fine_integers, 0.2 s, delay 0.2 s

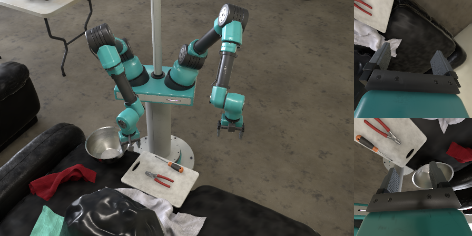R 553 -49 794, 0 -1 -100, 48 -87 0, 70. L 527 438 928, 0 0 -100, 0 100 0, 94. Camera 1647 305 2057, -72 -8 -69, -12 99 1
55255,-4868,79409,30368,7851,-68,6999,52687,43772,92783,-16,-31412,76,9400

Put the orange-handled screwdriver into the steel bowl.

51248,3233,75848,29010,12014,2,6101,52711,51248,92768,-3,-31414,7,9400
